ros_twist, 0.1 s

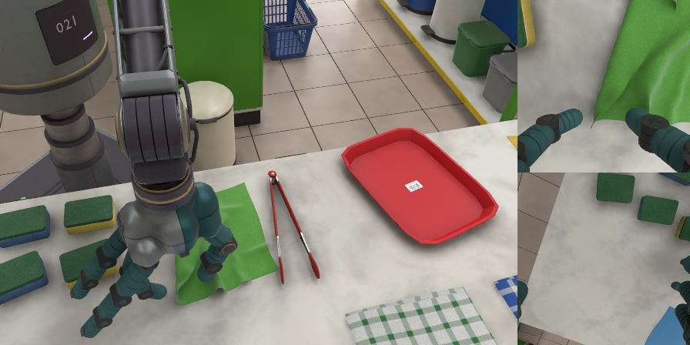R 523 -663 276, 0 0 -100, 34 94 0, 202, tips 0 -119 232, 37 116 235, 0 116 235, -37 116 235. L 748 -345 49, -1 -1 -100, 55 83 -2, 57, tips 0 44 232, 37 -164 206, 0 -41 234, -37 -161 209. Camera 1102 -657 797, -37 58 -72, 85 53 0

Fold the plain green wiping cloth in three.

right_twist: {linear: {x: 0.000, y: 0.000, z: 0.000}, angular: {x: 0.00, y: 0.00, z: 0.00}}
right_gripper: {position: 0.202}
right_thumb: {thumb_x: 0.000, thumb_y: 0.000, thumb_z: 0.000}
right_index: {index_x: 0.000, index_y: 0.000, index_z: 0.000}
right_middle: {middle_x: 0.000, middle_y: 0.000, middle_z: 0.000}
right_ring: {ring_x: 0.000, ring_y: 0.000, ring_z: 0.000}
left_twist: {linear: {x: 0.000, y: -0.014, z: -0.012}, angular: {x: 0.00, y: 0.00, z: 0.00}}
left_gripper: {position: 0.034}
left_thumb: {thumb_x: 0.000, thumb_y: -0.020, thumb_z: 0.000}
left_index: {index_x: 0.000, index_y: 0.000, index_z: 0.000}
left_middle: {middle_x: 0.000, middle_y: 0.019, middle_z: 0.000}
left_ring: {ring_x: 0.000, ring_y: 0.000, ring_z: 0.000}
